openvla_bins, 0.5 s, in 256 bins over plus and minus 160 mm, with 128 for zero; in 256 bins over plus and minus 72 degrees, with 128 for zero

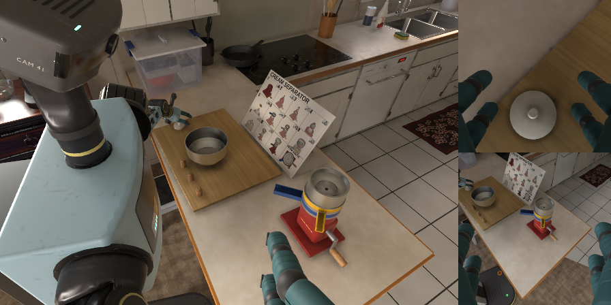R 97 96 193, 23 -18 96, 97 14 -21, 112, tips 19 -66 131, 19 66 131, -19 66 131, -19 -66 131. L -242 -170 1350, 23 8 97, 94 23 -25, 81, tips 18 49 131, 19 -48 131, -19 -47 131, -19 47 131. Base. Camera 864, 0 -72 -69

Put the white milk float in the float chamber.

128 128 128 128 128 128 255 128 128 128 128 128 128 128 128 128 128 128 128 128 128 128 128 128 128 94 128 116 128 128 139 128 128 139 128 128 117 128 128 128 128
